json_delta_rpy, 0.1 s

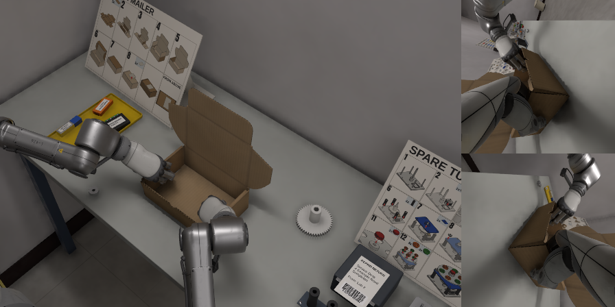R 631 -120 35, 58 -1 -81, 5 100 2, 4, tips 17 40 133, 24 59 134, 6 60 134, -11 47 59. L 631 105 35, 58 2 -82, -6 100 -2, 4, tips 16 -37 134, 25 -57 136, 7 -58 136, -11 -47 60. Base. Camera 61 -630 1202, 49 42 -76, 65 -76 0

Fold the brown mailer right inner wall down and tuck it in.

{"right": {"position": {"x": 0.0, "y": 0.3, "z": -1.8}, "grip": 0.00, "thumb": {"thumb_x": -0.1, "thumb_y": -1.3, "thumb_z": 0.6}, "middle": {"middle_x": 0.3, "middle_y": 1.5, "middle_z": 1.0}}, "left": {"grip": 0.00, "thumb": {"thumb_x": -1.0, "thumb_y": 0.0, "thumb_z": 0.0}}}
